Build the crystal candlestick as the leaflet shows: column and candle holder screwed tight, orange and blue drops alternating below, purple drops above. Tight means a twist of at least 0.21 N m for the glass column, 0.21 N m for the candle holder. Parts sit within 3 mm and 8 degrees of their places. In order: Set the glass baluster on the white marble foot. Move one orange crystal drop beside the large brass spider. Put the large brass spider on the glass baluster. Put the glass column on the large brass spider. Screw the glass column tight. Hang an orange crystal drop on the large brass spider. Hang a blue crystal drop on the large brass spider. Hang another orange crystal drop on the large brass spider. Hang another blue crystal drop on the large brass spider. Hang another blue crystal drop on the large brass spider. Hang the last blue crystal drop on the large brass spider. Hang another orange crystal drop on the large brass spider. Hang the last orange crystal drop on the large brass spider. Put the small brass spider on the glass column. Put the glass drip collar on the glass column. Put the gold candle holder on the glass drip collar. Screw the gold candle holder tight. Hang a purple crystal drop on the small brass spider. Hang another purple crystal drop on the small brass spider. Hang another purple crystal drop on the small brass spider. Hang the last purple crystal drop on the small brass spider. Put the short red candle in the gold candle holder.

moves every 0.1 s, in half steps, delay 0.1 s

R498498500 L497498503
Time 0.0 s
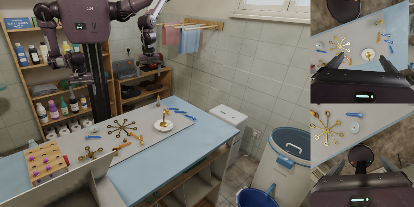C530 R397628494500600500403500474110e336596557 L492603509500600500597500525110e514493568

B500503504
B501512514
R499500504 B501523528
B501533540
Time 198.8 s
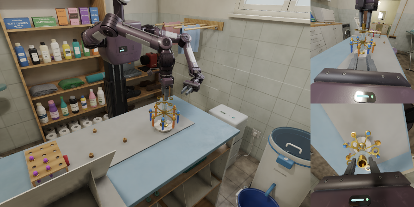C530 R515625484499600500463500593038e444532505 L549639527440516421420500560025e559574638

R496500501500434500500
R496498501500478500500
hold
hold
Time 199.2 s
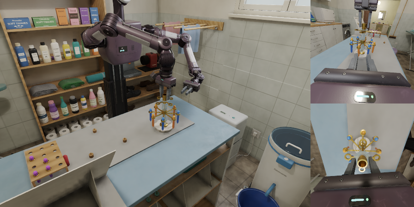C530 R515625483500600500429500571037e444532505 L549639527440516421420500560025e559574638

hold
R496498501500508500500
R496500501500550500500
R496502501500594500500
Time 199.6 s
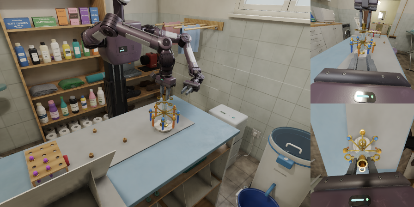C530 R515625484500600500435500576029e444532505 L549639527440516421420500560025e559574638

R496502501500610500500
R496500501500614500500
R496500501500616500500e507522496
R496500499500614500500e506512501
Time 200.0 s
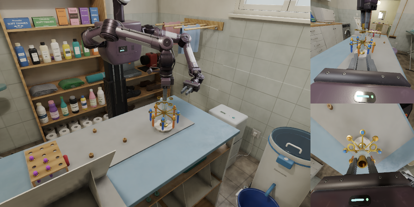C530 R515625484499600500514500599029e443538502 L549639527440516421420500560025e559574638

R496500499498614500500e505504505
R496500499498616500500e510502508
R496500499498616500500e510502508
R496500499498614500500e512506508
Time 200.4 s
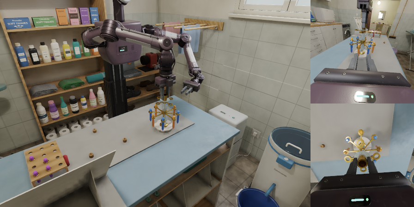C530 R515625484500600500586500552029e443538502 L549639527440516421420500560025e559574638

R496500499498614502500e512506509
R496500499498614502500e512506509
R496500499500614502500e510506508
R496500499500616502500e510506508
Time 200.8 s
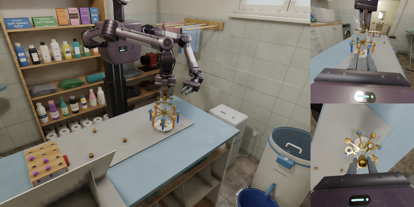C530 R515625484500600501594500467029e444538502 L549639527440516421420500560025e559574638

R496500501498616502500e512506509
R494500501500614502500e510504508
R494500499500614502500e510504508
R494500499500616502500e510508506
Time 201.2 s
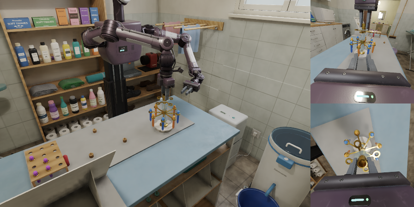C530 R515625484500600501534501406029e444538502 L549639527440516421420500560025e559574638

R494500499500616500500e507508503
R494500499500614500500e507504505
R494500501500614500500e509508504
R494500501500606500500e509508504
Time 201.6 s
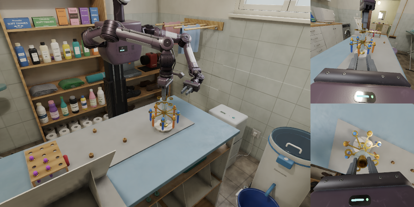C530 R515625484500600500449501414029e444538502 L549639527440516421420500560025e559574638

R494498501500566500500
hold
hold
R494498501500500500500
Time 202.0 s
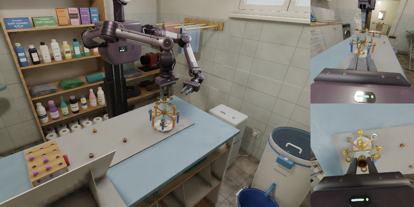C530 R515625483501600500419501441029e443539501 L549639527440516421420500560025e559574638

R494498501500500500515
R494498501500500500509
hold
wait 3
R496500501500492500500
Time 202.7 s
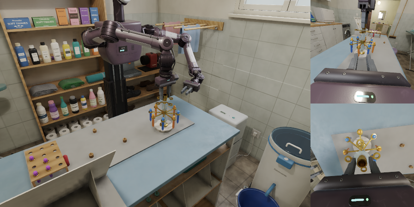C530 R515625484500600500419501441038e443539501 L549639527440516421420500560025e559574638

R498500502500452500500
R498498502500408500500
R496498501500388500500e511476520
R494498501500386500500
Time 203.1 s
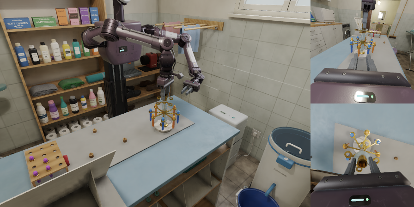C530 R515625484500600501456501410038e444537503 L549639527440516421420500560025e559574638

R494498501500386500500e509490512
R496500501502386500500e510506506
R496500499502386500500e507506505
R496500501500386500500e505504505
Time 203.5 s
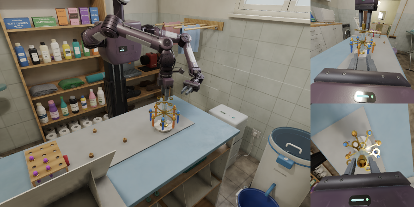C530 R515625484499600501541501409038e444534505 L549639527440516421420500560025e559574638

R497498503500384498500e507502505
R497498503500384498500e507502505
R496498501500386500500e507510503
R496500499500386500500e509512502
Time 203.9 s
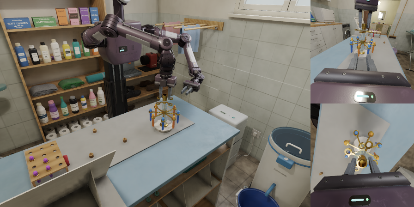C530 R515625484499600500597501474038e444533505 L549639527440516421420500560025e559574638

R496500499500386500500e507508503
R496498499500386500500e505504503
R496498501502386500500e505502505
R497498503502386500500e505502505
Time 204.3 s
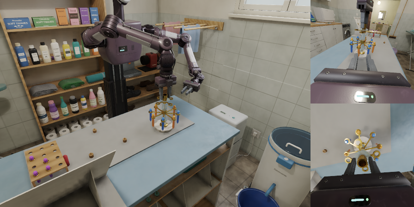C530 R515626484499600500581501558038e444533505 L549639527440516421420500560025e559574638

R497498503500386498500e505504503
R496498501500384498500e505504503
R494498501500384500500e507506503
R494498501500386500500e507504503
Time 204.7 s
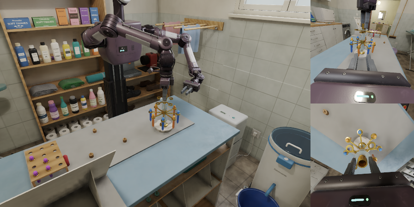C530 R515625484500600500506500600038e444533505 L549639527440516421420500560025e559574638

R494500499500386500500e508500506
R496500499500394500477e508502506
R496500501502434500500
hold
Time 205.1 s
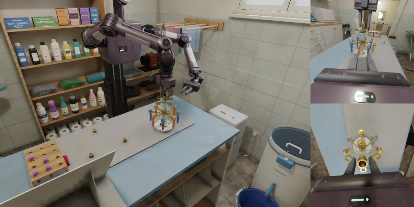C530 R515625483500600499432500574038e444532505 L549639527440516421420500560025e559574638

R496498501500498500500
hold
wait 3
R496500501500546500500
R496504501500590500500
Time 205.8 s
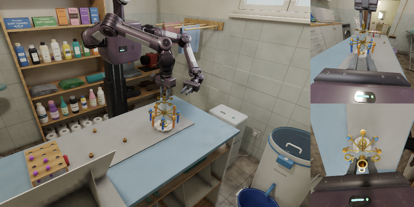C530 R515626483500600500429500571029e444532505 L549639527440516421420500560025e559574638

R496504501500604500500
R496504501498606500500
R496504499498606500500
R496502499500606500500e508518500
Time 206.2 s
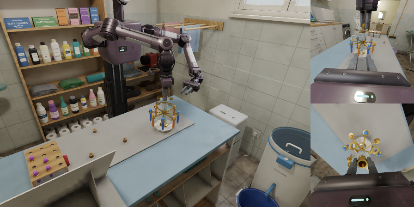C530 R515626484499600500496500600029e443537502 L549639527440516421420500560025e559574638

R496504499500606500500e507506505
R496504499498606500500e510504506
R496504499498606500500e510506506
R496502499498606500500e510506506
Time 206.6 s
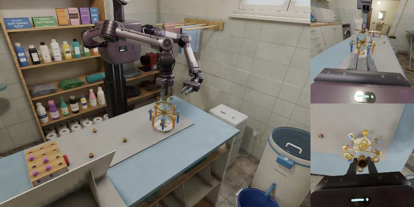C530 R515626484499600500570500571029e443539502 L549639527440516421420500560025e559574638

R496502499498606500500e510504506
R496502499498606500500e510502508
R496502499500606502500e510506508
R494504499500606502500e510508506
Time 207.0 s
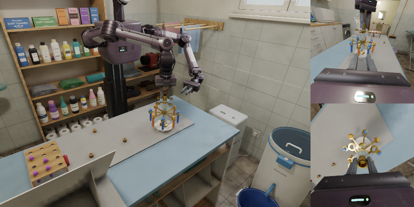C530 R515626484500600500600500498029e444538502 L549639527440516421420500560025e559574638

R494504499498606502500e510506508
R494504499498606502500e510506508
R494504499500606502500e510508506
R494504499500606502500e510510506
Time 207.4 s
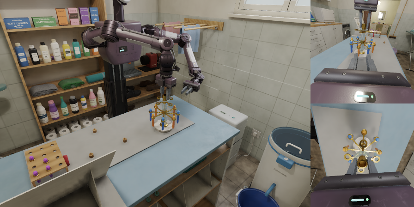C530 R515626484500600501567501426029e444539502 L549639527440516421420500560025e559574638

R494504499500608502500e510508506
R492504500500604502500e507508505
R492504502500590502500e507506505
R492504502500576502500e507506505
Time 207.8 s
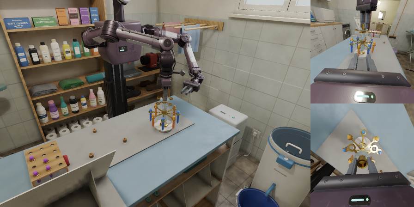C530 R515626484500600501492501400029e444539502 L549639527440516421420500560025e559574638

R494504501500570500500e510504506
R494504501500570500500
R494502501500570500500
R496502501500564500500e507506505
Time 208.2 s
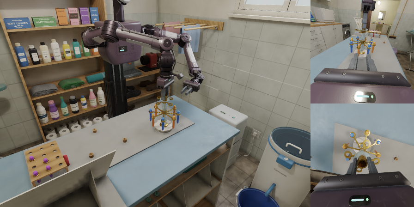C530 R515626484500600500441500419029e444539502 L549639527440516421420500560025e559574638

R496502501500540500500
hold
hold
R495500503500502500517
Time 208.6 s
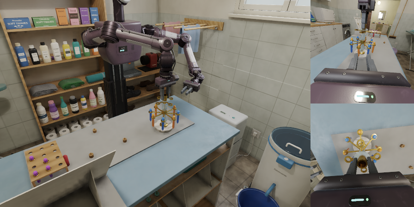C530 R515626484500600500420500440029e444540502 L549639527440516421420500560025e559574638

hold
hold
hold
hold
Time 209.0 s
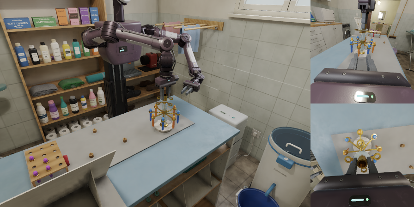C530 R515626484500600500419500441037e443539502 L549639527440516421420500560025e559574638

R496500501
hold
hold
hold
R496484501
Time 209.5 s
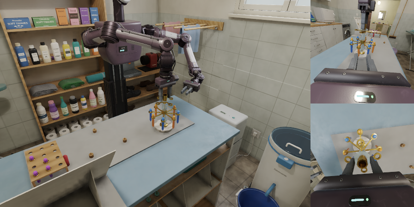C530 R515627484500600500419500441046e444540502 L549639527440516421420500560025e559574638

R491468498500500500478
R479448488498502498500e488470501
R461440474495504497500e466452493
R432462446491506496500e441458476
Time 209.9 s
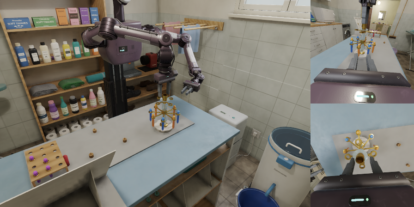C530 R513618482501600499419500442046e441536501 L549639527440516421420500560025e559574638

R407494423487508497500e421482458
R395512415487508497500e412498454
R394518419489508496500e408508457
R401516424488508494500e412512466
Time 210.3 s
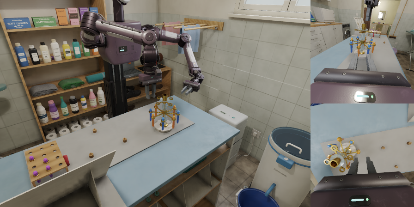C530 R492617465503599489415497447024e423529493 L549639527440516421420500560025e559574638

R407514425487508495500e421510477
R406516421487508495500e424512482
R403520417487508495500e422524483
R406520419487508495500e425534486
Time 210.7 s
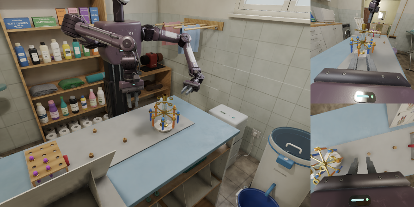C530 R471621448506598479412495453024e402531488 L549639527440516421420500560025e559574638

R410518420487508495500e428542490
R406518419488508494500e429538495
R402518422488508494500e429538502
R401516426486508493500e426546507
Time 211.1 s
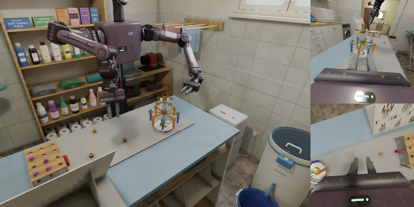C530 R450626430508595470409495458024e384539486 L549639527440516421420500560025e559574638

R400514428486508493500e431542512
R401514426486508493500
R405516423488508492500
R404516421488508492500
